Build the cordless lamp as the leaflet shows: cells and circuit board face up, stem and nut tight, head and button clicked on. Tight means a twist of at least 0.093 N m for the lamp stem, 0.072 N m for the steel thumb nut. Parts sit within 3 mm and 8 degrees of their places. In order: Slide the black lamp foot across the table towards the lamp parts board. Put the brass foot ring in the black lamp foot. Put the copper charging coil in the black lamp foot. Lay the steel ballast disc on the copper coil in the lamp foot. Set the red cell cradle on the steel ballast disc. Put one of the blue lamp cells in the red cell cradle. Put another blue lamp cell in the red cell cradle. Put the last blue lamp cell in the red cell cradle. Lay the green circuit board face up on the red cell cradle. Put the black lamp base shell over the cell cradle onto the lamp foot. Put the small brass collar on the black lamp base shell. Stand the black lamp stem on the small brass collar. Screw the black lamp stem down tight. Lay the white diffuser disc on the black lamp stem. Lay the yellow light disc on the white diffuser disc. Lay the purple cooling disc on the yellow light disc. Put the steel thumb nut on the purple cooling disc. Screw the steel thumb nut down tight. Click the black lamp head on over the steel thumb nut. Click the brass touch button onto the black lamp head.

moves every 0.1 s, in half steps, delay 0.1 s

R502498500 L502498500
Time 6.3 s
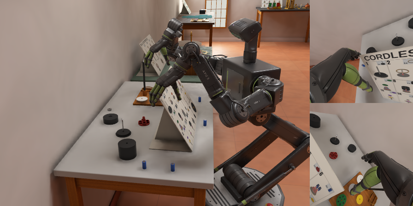C524 R498615631500600500405500470096t515488623i521606624m504606625r487607622l472604602e522616697 L505623526500600500595500530096t515512623i521394624m504394625r487393622l472396602e571631507

R502494500 L502494500
R502486500e500490500 L502486500e500488500
R502476500e500478500 L502476500e500478500
R502464500e500466500 L502464500e500468500
R502454500e500460498 L502456500e498460502
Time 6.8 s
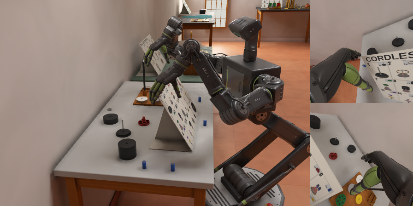C524 R498612631500600500405500470096t515488623i521606624m504606625r487607622l472604602e522613697 L505619526500600500595500530096t515512623i521394624m504394625r487393622l472396602e571629507

R502454500e500460498 L502454500e498458502
R504460500e500464498 L504458500e498462502
R504464500e498468500 L502462502e500466500
R502458500e498462500 L502458502e500462500
R502456500e500458500 L502456500e500458500
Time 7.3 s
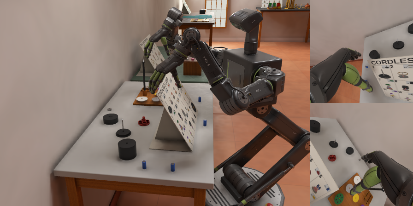C524 R498601631500600500405500470096t515488623i521606624m504606625r487607622l472604602e522603696 L505608526500600500595500530096t515512623i521394624m504394625r487393622l472396602e570618507

R502458500e500460500 L502458500e500460500
R502458500e500462500 L502458500e500460500
R502458500e500462500 L502458500e500462500
R502460500e500464500 L502460500e500464500
R502466500e500466502 L502466500e500468500
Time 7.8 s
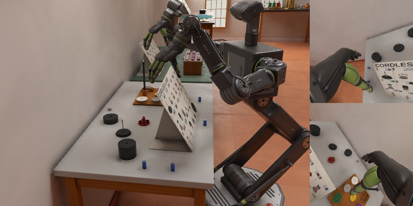C524 R498590631500600500405500470096t515488623i521606624m504606625r487607622l472604602e522592696 L505597526500600500595500530096t515512623i521394624m504394625r487393622l472396602e570607507

R502462500e500464502 L504462500e500464500
R504458502e500462500 L504458500e500460500
R504460502e498464498 L502458500e500462500
R504458500e498462500 L502458500e500460500
R502454500e500456500 L502454500e500456500
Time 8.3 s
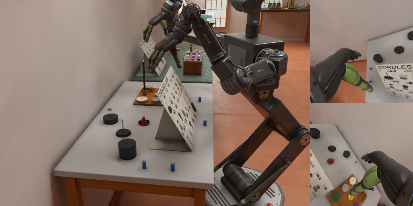C524 R498580631500600500405500470096t515488623i521606624m504606625r487607622l472604602e522582696 L505587526500600500595500530096t515512623i521394624m504394625r487393622l472396602e570597507

R502456500e500456500 L502456500e500458500
R502456500e500458500 L504456500e500458500
R502458500e500460500 L504458502e500462500
R504466500e500466502 L504466500e500468500
R504478500e500476504 L502478500e502478498
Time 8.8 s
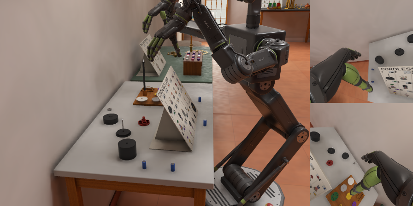C524 R498569631500600500405500470096t515488623i521606624m504606625r487607622l472604602e522571696 L505576526500600500595500530096t515512623i521394624m504394625r487393622l472396602e570586507

L502490500
hold
hold
hold
hold
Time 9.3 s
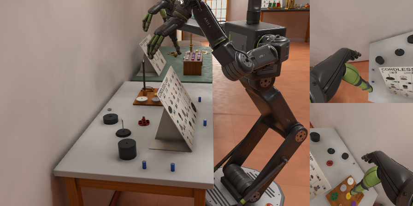C524 R498567631500600500405500470096t515488623i521606624m504606625r487607622l472604602e522567697 L505575526500600500595500530096t515512623i521394624m504394625r487393622l472396602e571583506

B500500501
B499500507
B498501519
B496501534
B495502547
B494502557
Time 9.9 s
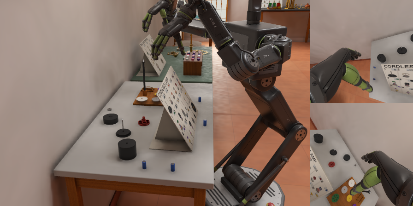C524 R498567625500600500406500465096t515488623i521606624m504606625r487607622l472604602e519567692 L511574520500600500594500535096t515512623i521394624m504394625r487393622l472396602e578583504

B493502565
B491502572
B491503576
B492503576
B492502573
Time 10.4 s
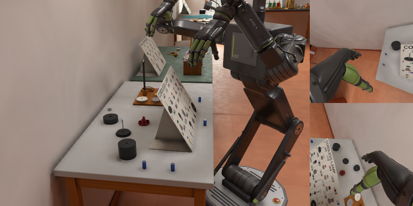C524 R505567595500600500418500443096t515488623i521606624m504606625r487607622l472604602e508567665 L543574496500600500582500557096t515512623i521394624m504394625r487393622l472396602e611583497

B492502568
B493502560
B494502550
B496501538
B497501525
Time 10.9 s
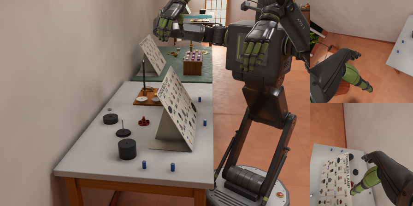C524 R518567568500600500433500425096t515488623i521606624m504606625r487607622l472604602e504567637 L578574482500600500567500575096t515512623i521394624m504394625r487393622l472396602e644583499

B499500511
hold
hold
hold
hold
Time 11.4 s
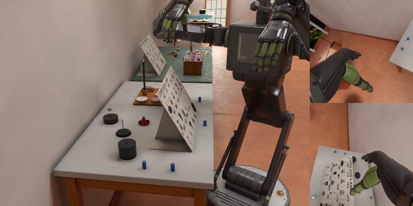C524 R520567564500600500437500422096t515488623i521606624m504606625r487607622l472604602e504567632 L585574480500600500563500578096t515512623i521394624m504394625r487393622l472396602e650583500

hold
hold
hold
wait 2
Ri498500500m500488501r500494501l500499500
Ri496500500m500457488r500467498l502482507
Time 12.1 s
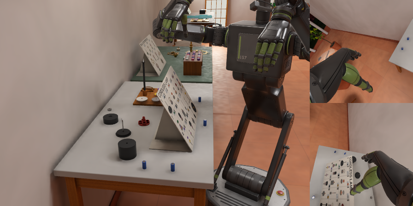C524 R520567564500600500437500422096t515488623i521606624m504606625r487607622l472604602e504567632 L585574480500600500563500578096t515512623i521394624m504394625r487393622l472396602e650583500

Ri495500500m502442464r502438474l505451500
Rm502456455r502445453l507438474
Ri498500500m502480465r503469452l505456455
Rm501495485l503484459
Rm500498493r500499491l500499480
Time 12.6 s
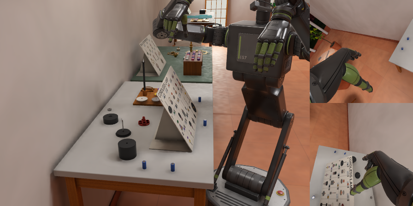C524 R521567564500600500437500422072t515488623i516604624m506545582r490541579l478539581e504567632 L585574480500600500563500578096t515512623i521394624m504394625r487393622l472396602e650583500

Rm500500495r500500498
Rr501500498l501500498
R506500499500500497500
R509502495496500492500r500500498
R513506490493502487500r500500498
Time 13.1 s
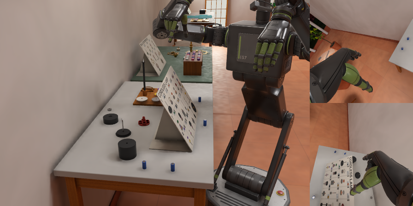C524 R521567564501600500437501422072t515488623i516605624m506544574r490539569l479538560e504567632 L585574480500600500563500578096t515512623i521394624m504394625r487393622l472396602e650583500

R519508487491504480500e497510503
R527510483490504471500e496510512
R532510480486506463500r500501499e497514507
R536510478486508457500e496520505
R540506476485510449500e495522509
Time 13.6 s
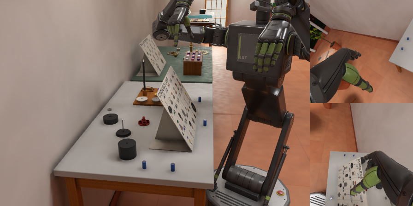C524 R527570559523597491435508424072t515488623i515605624m506544574r490540567l479539560e504570633 L585574480500600500563500578096t515512623i521394624m504394625r487393622l472396602e650583500

R546500475485512439500e494526513
R550494476487516430500e496524512
R550486476490520423500e496528512
R546476478494522415500e496530515
R540466479499524406500e496532517
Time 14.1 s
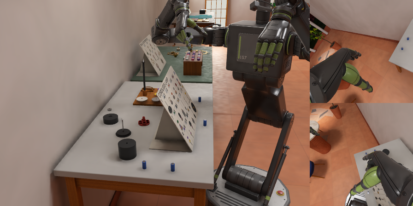C524 R541568551569567474438537431072t515488623i515606624m506544574r490540567l479539560e502577636 L585574480500600500563500578096t515512623i521394624m504394625r487393622l472396602e650583500

R529454480502526399500e496534517
R515446481508528391500e498536519
R495438483515528386500e498534522
R477438484521526378500e500534523
R456440485525524374500e501536521
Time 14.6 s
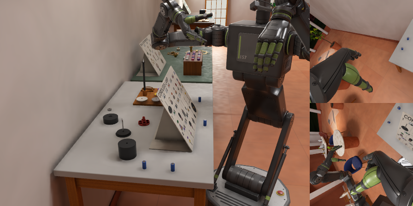C524 R547553545588488453482582445072t515488623i515606624m506544574r490540567l479539560e502585641 L585574480500600500563500578096t515512623i521394624m504394625r487393622l472396602e650583500

R432444486529522369500e501534527
R409458485533518364500e503534525
R392472487532514361500e504534524
R379492490532512359500e504530527
R370514492530510357500
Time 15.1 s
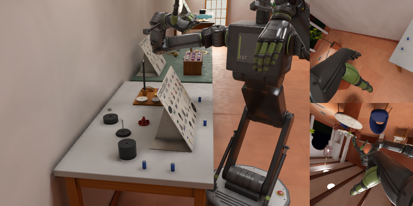C524 R520538539508433426579550464072t515488623i515606624m506544574r490540567l479539560e502595650 L585574480500600500563500578096t515512623i521394624m504394625r487393622l472396602e650583500

R366534497526508356500
R364554503520506357500
R369572510516508359500
R379588516511510362500
R391600523506512366500
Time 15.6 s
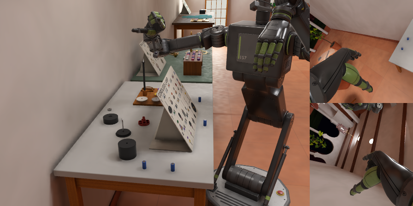C524 R485552538447482417578452460072t515488623i515606624m506544574r490540567l479539560e503599657 L585574480500600500563500578096t515512623i521394624m504394625r487393622l472396602e650583500

R405610529502514370500e508518525
R420612533499518378500
R433612538498522385500
R446612541497524392500e506508521
R458608543495526401500e506506521
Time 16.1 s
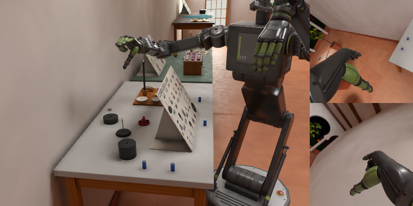C524 R460584546456548424481413455072t515488623i515606624m506544574r490540567l479539560e506604664 L584574480500600500563500578096t515512623i521394624m504394625r487393622l472396602e650583500

R470602543495528411500e506506518
R480592543496530419500e506504515
R486582543497530428500e506504512
R493574541498528439500e504502511
R498564537499524448500
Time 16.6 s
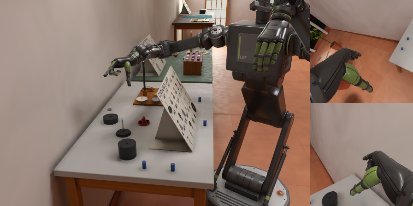C524 R453612558487569429414456474072t515488623i515606624m506544574r490540567l479539560e508605669 L584574480500600500563500578096t515512623i521394624m504394625r487393622l472396602e650583500

R502552532500522456500
R503540525499518466500
R505530519500514474500
R504518514501510483500
R504508508502506491500
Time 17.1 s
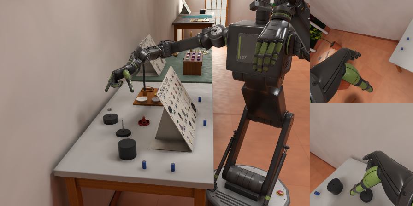C524 R453626566500570429401492492072t515488623i515606624m506544574r490540567l479539560e509605672 L584574480500600500563500578096t515512623i521394624m504394625r487393622l472396602e650583500

hold
hold
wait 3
R506494499
hold
hold
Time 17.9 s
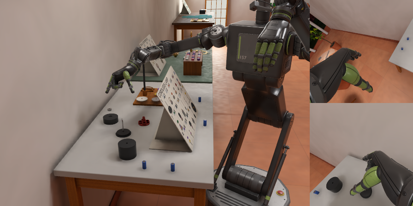C524 R453627567501571429400496494072t515488623i515606624m506544574r490540567l479539560e509605672 L584574480500600500563500578096t515512623i521394624m504394625r487393622l472396602e650583500

hold
R504520501t500511501i500489501
R504544501
R504556501t500514501i500487501
R503556500t500512500i500487500
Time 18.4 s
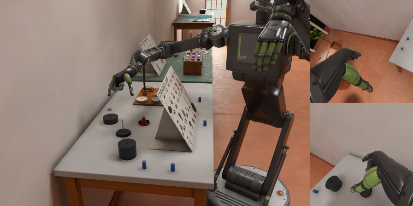C524 R454632567501571429400496494059t515496624i516596625m506544574r490540567l479539560e509607672 L584574480500600500563500578096t515512623i521394624m504394625r487393622l472396602e650583500

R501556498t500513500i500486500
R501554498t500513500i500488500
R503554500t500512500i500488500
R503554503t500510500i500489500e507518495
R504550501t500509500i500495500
